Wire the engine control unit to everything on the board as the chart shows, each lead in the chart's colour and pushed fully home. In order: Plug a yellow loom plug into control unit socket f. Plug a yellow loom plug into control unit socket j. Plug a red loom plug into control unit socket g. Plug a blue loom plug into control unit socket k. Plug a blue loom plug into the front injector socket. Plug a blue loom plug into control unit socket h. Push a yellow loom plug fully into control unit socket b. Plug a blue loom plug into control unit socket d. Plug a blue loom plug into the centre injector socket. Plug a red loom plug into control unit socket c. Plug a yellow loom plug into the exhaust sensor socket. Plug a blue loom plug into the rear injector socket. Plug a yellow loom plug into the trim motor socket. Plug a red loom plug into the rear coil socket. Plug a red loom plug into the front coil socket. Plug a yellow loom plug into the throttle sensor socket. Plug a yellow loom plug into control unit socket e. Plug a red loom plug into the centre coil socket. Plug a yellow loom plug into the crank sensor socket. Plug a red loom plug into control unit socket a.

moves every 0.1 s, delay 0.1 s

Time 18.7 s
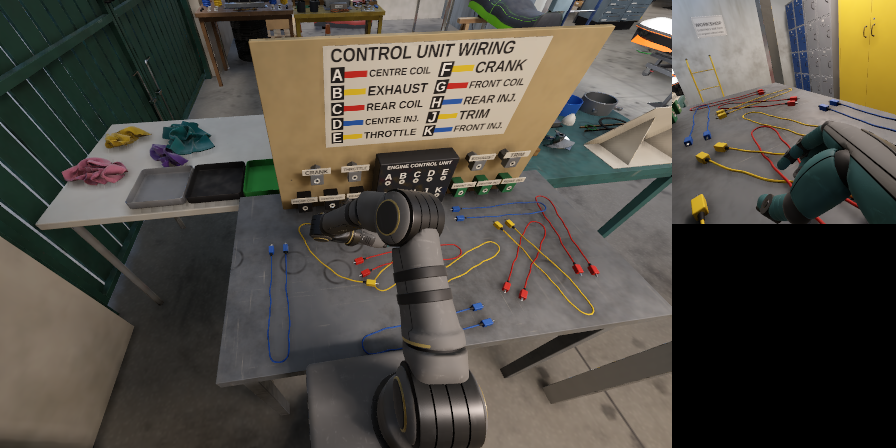C549 R538661380553557563577500436019t512517604i513561605m506537563e529582323 E492549

R516516531
R510518519
R504514508
hold
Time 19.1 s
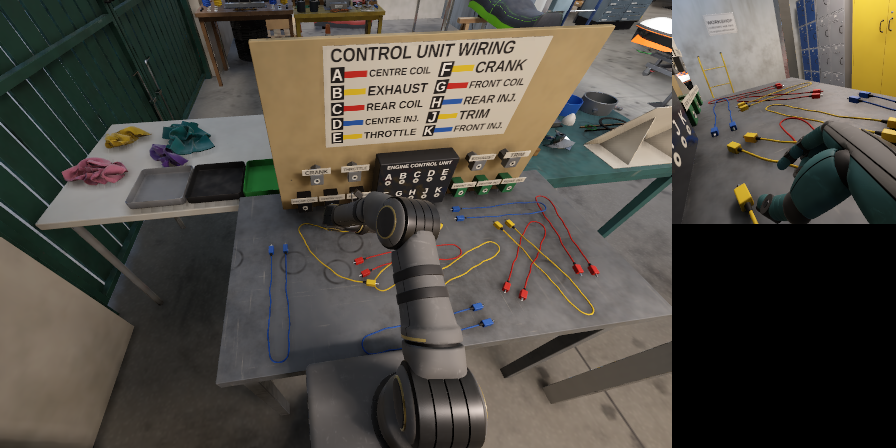C549 R544666393550557565579500439019t512517604i513561605m506537563e529591327 E492549

hold
hold
hold
R506502507
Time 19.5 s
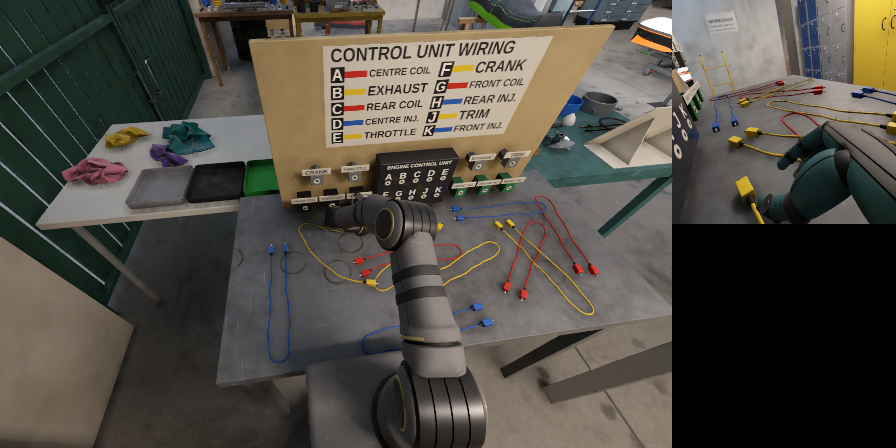C549 R545667393550556566580500439019t512517604i513561605m506537563e529592327 E492549

R512506513
R517511518500499500500
R517514519
R513515516
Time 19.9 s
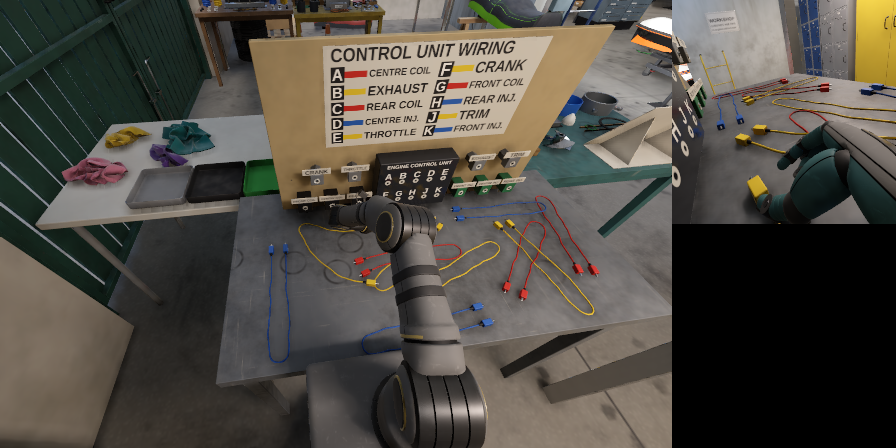C549 R549670398550556566580500440019t512517604i513561605m506537563e530595328 E492549

R509513510
R505508505
hold
hold
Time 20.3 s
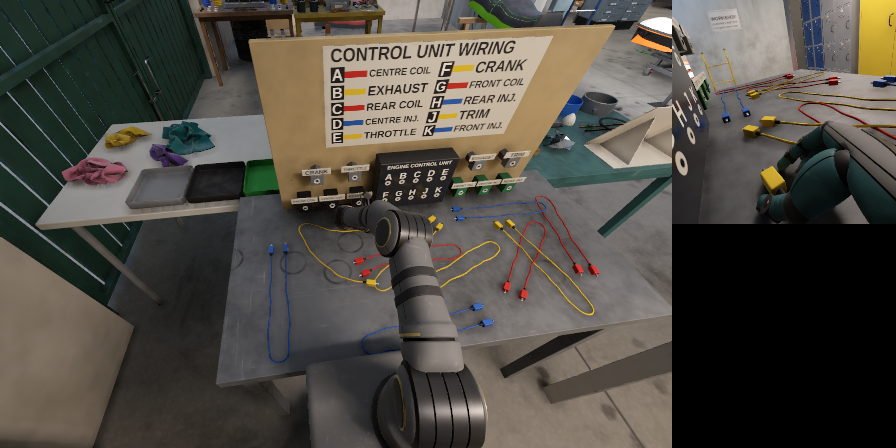C549 R552674402549556566580500440019t513517604i513561605m506537563e531601329 E492549

Rt500503500i500498500
Rt500505500i500495500
hold
Rt500504500i500495500
Rt500504500i500495500
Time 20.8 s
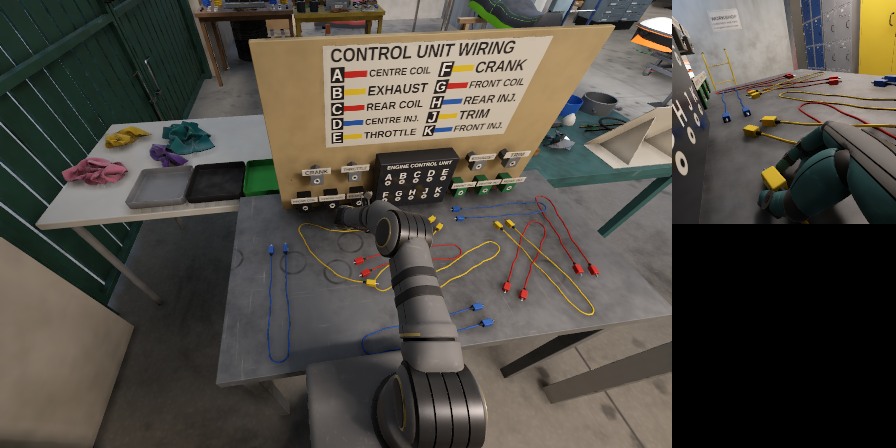C549 R552674402549556566580500440012t513522604i513557605m506537563e531601329 E492549

Ri500495500
Rt499503500i500495500
Rt499504500i500495500
Rt499500500i500498500
